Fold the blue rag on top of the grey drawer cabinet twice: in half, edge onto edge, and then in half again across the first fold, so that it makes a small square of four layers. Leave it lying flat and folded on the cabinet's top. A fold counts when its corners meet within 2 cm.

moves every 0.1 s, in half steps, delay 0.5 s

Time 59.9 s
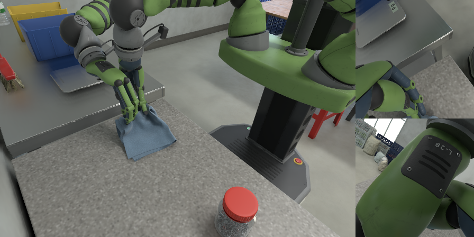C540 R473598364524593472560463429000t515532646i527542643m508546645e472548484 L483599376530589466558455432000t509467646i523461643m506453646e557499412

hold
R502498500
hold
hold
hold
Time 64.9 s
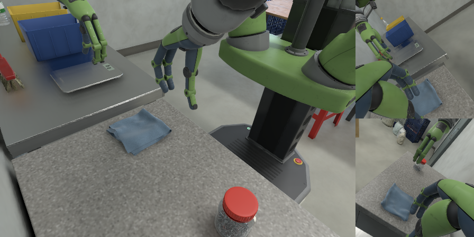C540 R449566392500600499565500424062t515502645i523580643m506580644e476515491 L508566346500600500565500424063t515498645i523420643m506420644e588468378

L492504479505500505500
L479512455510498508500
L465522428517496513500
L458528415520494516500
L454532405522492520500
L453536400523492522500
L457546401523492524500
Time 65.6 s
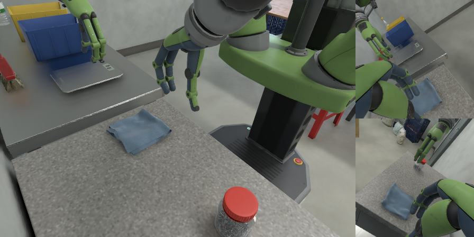C540 R448566393500600500565500424062t515502645i523580643m506580644e476515491 L506567342497600503565504424063t515498645i523420643m506420644e587470375

L462556404524492526500
L470564412524492526500
L476564421521494524500
R502498502 L480560433519494521500
L484552442516494519500
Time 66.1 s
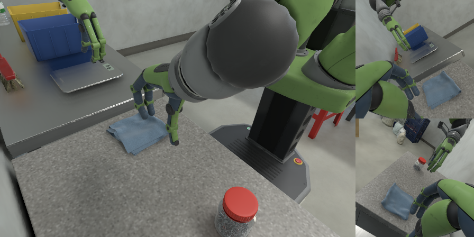C540 R448566392500600500565500424062t515502645i523580643m506580644e476515491 L495575323483597518567525430063t515498645i523420643m506420644e580488357

L488544451513496516500
L491536459511496514500
L495522475
hold
hold
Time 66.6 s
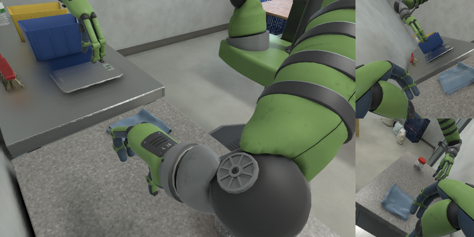C540 R448566392500600500565500424062t515502645i523580643m506580644e476515491 L489586309469590530565543437063t515498645i523420643m506420644e578512340

L500498502
hold
hold
R512504491500514500500t500505500i500495500m500495500e496504503
R521510481502528500500
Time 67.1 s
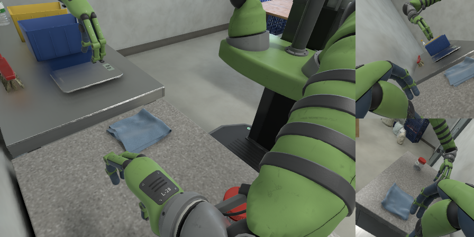C540 R448566393500600500565500424062t515502645i523580643m506580644e476515491 L488591304463587534563550441063t515498645i523420643m506420644e579523335

R533518471502546502500t500505500i500495500m500495500
R539522463502558502500t500502501i500498500m500499500
R546528458502566502500t500506501i499495500m500497500
R549530453500572500500t500499500i500499500m500499500
R553532450500576500500
R555532448500578500500e546412466
R553532450500576502500e556406444
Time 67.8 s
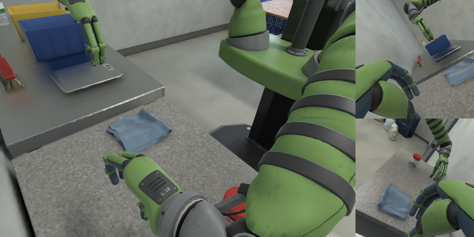C540 R452568388500600502547502412050t515509646i523574644m506574643e477512494 L488591304463587534563550441063t515498645i523420643m506420644e579523335

R553532450500574502500
R549534453500572502500
R548536455500568500500
R544540458500566500500
R545546460500564500500
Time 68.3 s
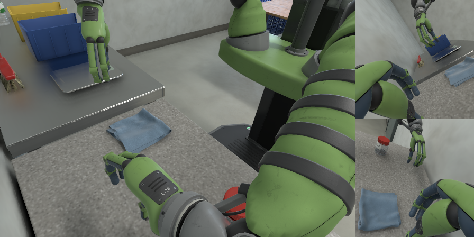C540 R463576378501600503495504400049t515508646i523573644m506573643e485495491 L488591304463587534563550441063t515498645i523420643m506420644e579523335

R545552460502564502500e574476383
R543558460502564502500e564496387
R541558461500562502500e553512393
R537554464500556502500
R533548471500546502500
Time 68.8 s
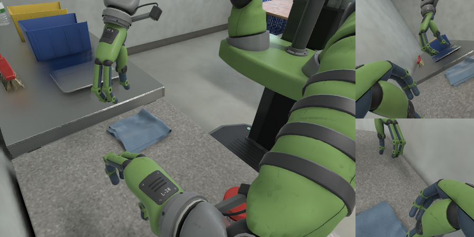C540 R472583370503600503452505412050t515508646i523573644m506573643e502479470 L488591304463587534563550441063t515498645i523420643m506420644e579523335

R523544481500530502500
R511542492
R504536499
R502532502
R502526502
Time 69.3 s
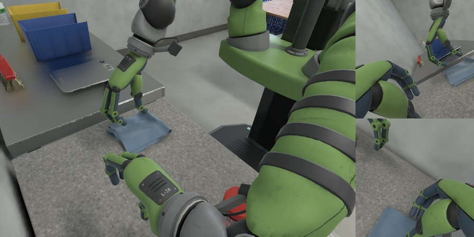C540 R481596361505600502418506443050t515508646i523573644m506573643e513480450 L488591304463587534563550441063t515498645i523420643m506420644e579523335

R500520502
R500514502
R500510502
R500508502
hold
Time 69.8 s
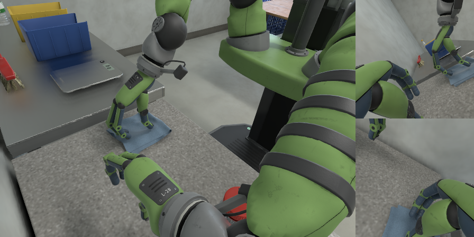C540 R482604359505600502414505449050t515508646i523573644m506573643e514483444 L488591304463587534563550441063t515498645i523420643m506420644e579523335

hold
hold
Ri500501501m501501501
R501502504
hold
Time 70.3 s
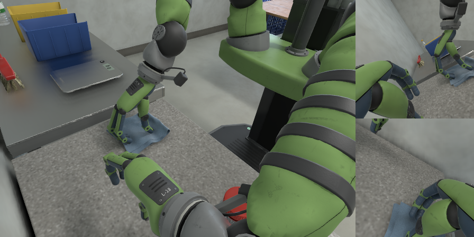C540 R482606359505600502414505449049t515508646i523573643m506573643e514484443 L488591304463587534563550441063t515498645i523420643m506420644e579523335

hold
R502504502
R504504499i500502500
R507502494t499500499
R512502489
R515502485m499502501
R519502482
R520502479t500497499
R522502479m500501500
R522502479t500496499
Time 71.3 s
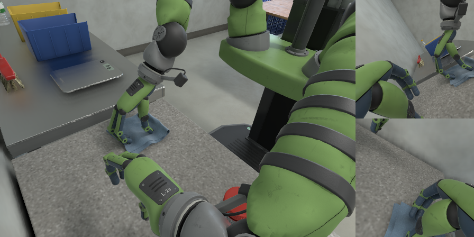C540 R483606359504600502414505449048t515510646i523573644m507573644e514485442 L488591304463587534563550441063t515498645i523420643m506420644e579524335

R519502482
R516502487t501496499
R512502491t501496499m501501500
R509502494
hold
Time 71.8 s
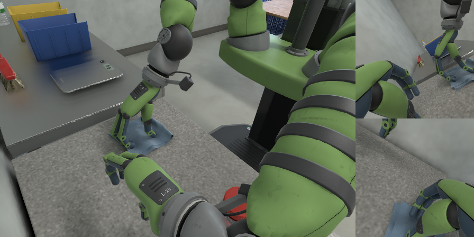C540 R486606355504600502414505449048t514510646i523574644m506574644e516486439 L488591304463587534563550441063t515498645i523420643m506420644e579523335

Rm500500501
R504502501
Ri500500501
hold
R504502501
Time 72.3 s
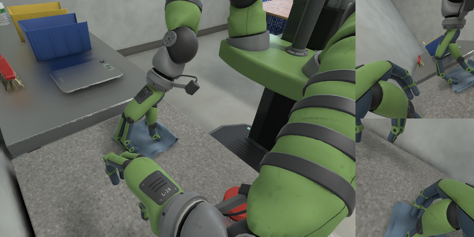C540 R488606352504600502414505449050t515508646i523574644m506574643e517487437 L488591304463587534563550441063t515498645i523420643m506420644e579523335

R507502496
R512502491i501501500
R520502479
R529502472
R537502460i500501500
R540502457
R541502453
R542502455i500501500
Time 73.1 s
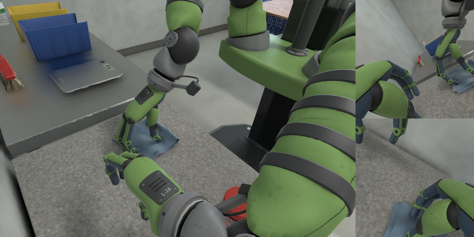C540 R489606350504600502414505449050t515508646i523573644m506573644e518487436 L488591304463587534563550441063t515498645i523420643m506420644e579524335

R537502460t499497500
R530502469
R522502479
R516502487t501500500i500499500
Rt501505501i500497500m500498500
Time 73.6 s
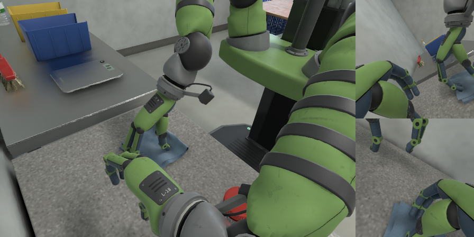C540 R496606342504600502414505449050t515508646i523573644m506573644e521490431 L488591304463587534563550441063t515498645i523420643m506420644e579523335

Rt501510501i499495499m500497499
Rt500511502i499494499m500496499
Rt500508501
Rt500504500m500497500
Rt500500499i501500500
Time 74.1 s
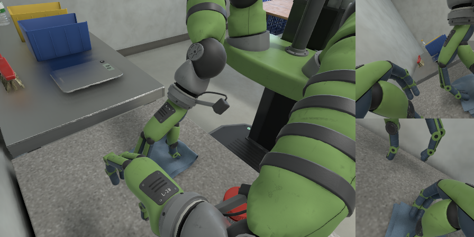C540 R501606336504600502414505449052t515506646i523572644m506573644e524493427 L488591304463587534563550441063t515498645i523420643m506420644e579523335

hold
Ri501500501m500499501
hold
R501492504
R499476504i500499500m500498500
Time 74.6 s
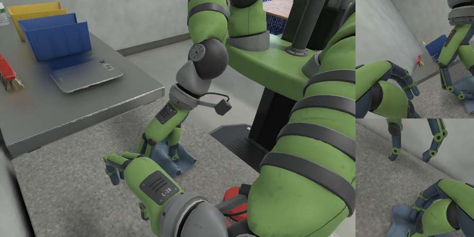C540 R501606336505600502414505449038t515514647i522566643m506568643e523493427 L488591304463587534563550441063t515498645i523420643m506420644e579523335

R494466511500498500500
R484462522500496500500
R475472536500494500500t500495500i500507500m500507500
R466484544500492500500t500494499i500508500m500508500
R465496546500492500500
R468508541500492500500t500498500
R476518533
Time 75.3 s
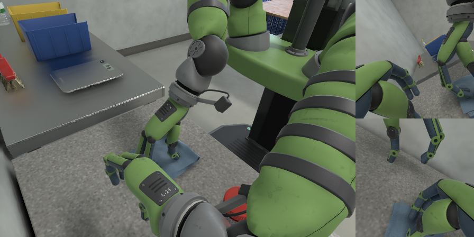C540 R500602337504600502415505448036t515514646i523565644m506566644e523490430 L488591304463587534563550441063t515498645i523420643m506420644e579523335

R486526521500496500500
R494528511
R497526505
R499518504
hold
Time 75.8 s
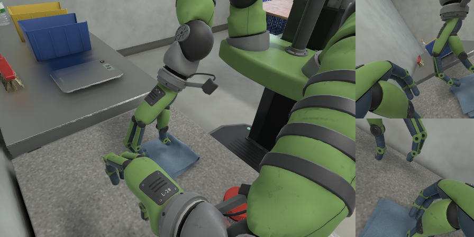C540 R494602345504600503417505444049t515509646i523573644m506573644e519486436 L488591304463587534563550441063t515498645i523420643m506420644e579523335

hold
hold
hold
hold
R500502502t501500500
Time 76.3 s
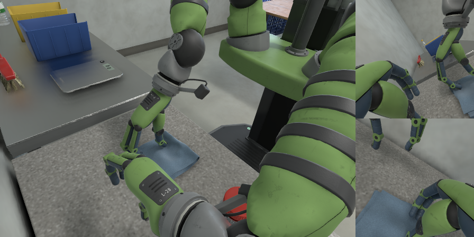C540 R492607347504600503418505443050t515508646i523573643m506573643e519488435 L488591304463587534563550441063t515498645i523420643m506420644e579523335

hold
R497502507i499500501
R494502511m500500501
R488502519
R483504526
R477504535i500501500
R470504543m500501500
R465502548t499500500i501501500
R463502550
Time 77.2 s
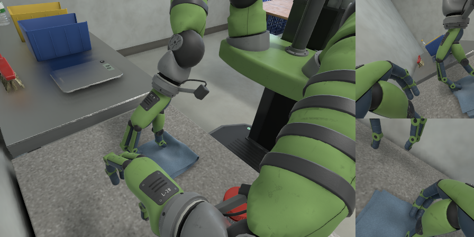C540 R492607347504600502418505443050t515508646i523573644m506573644e518488435 L488591304463587534563550441063t515498645i523420643m506420644e579523335

R463502550
R463502550m500501500
R463502550
R465504548
R469504545
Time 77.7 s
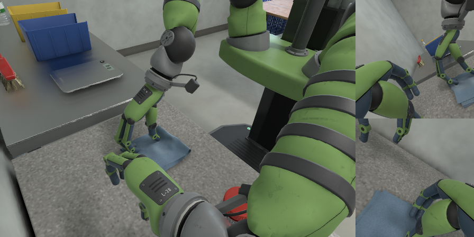C540 R486607354504600502418504443050t515508646i523573644m506573644e516485440 L488591304463587534563550441063t515498645i523420643m506420644e579524335

R472502541
R478502533i499501501
R485504526
R490504519
R493504514
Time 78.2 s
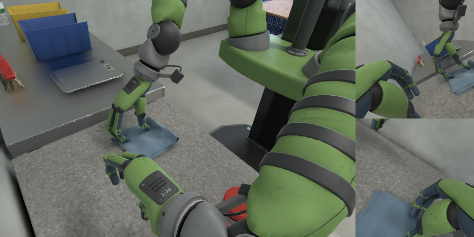C540 R478607364504600502418505443050t515508646i524573644m506573643e513483446 L488591304463587534563550441063t515498645i523420643m506420644e579524335

Rt500501499
Ri500502500
hold
Rt500498500
Rt500496499m500500501
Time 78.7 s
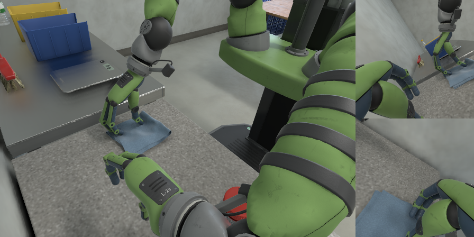C540 R474607368504600502418504443050t515508646i523573644m506573643e512482448 L488591304463587534563550441063t515498645i523420643m506420644e579524335

hold
hold
R501498504t500497499i501501500
R501476504
R500448508
R490420520500496500500t500499500
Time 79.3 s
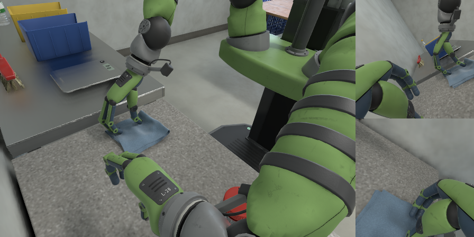C540 R474607369504600502418505443049t515509646i523573644m506573644e512482449 L488591304463587534563550441063t515498645i523420643m506420644e579524335

R479406537500494502500i500499500m500500499
R467406556498490502500
R459412568498488502500i499499500
R454418573498486502500
R456424572498486502500
R462432563498488502500
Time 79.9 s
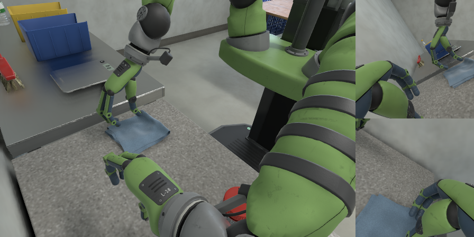C540 R472596371504600503419505441050t515508646i524574644m506573644e512476456 L488591304463587534563550441063t515498645i523420643m506420644e579523335

R467440556498490502500
R473452546498492502500
R479460537498492502500
R487474525
hold
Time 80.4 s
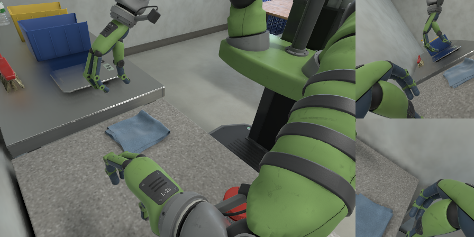C540 R463579385501600502425502434050t515508646i523573644m506573643e512468475 L488591304463587534563550441063t515498645i523420643m506420644e579524335

hold
hold
hold
hold
hold
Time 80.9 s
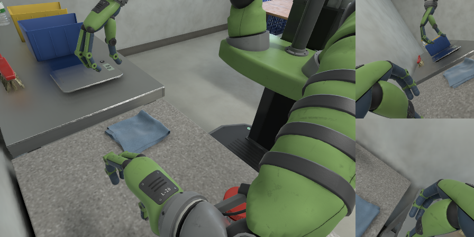C540 R459572392500600501428500431050t515508646i523573644m506573643e513466484 L488591304463587534563550441063t515498645i523420643m506420644e579524335

R500500502
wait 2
R510514488500502500500
R519532474502504498500
R531552455502506498500
R536562446502508498500
R540570439502508498500
R542572436502508498500e490538414
R540574437502508498500e491542416
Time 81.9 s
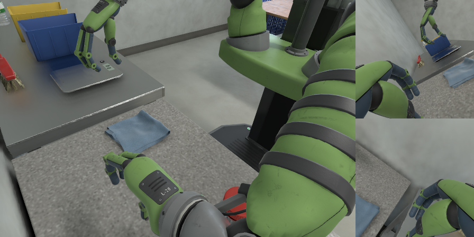C540 R460574391500600501427501431050t515508646i523573644m506573643e512466482 L488591304463587534563550441063t515498645i523420643m506420644e579523335

R537572441502506498500e494544420
R533570450502504498500
R527566462
R517560476500502500500
R511554485
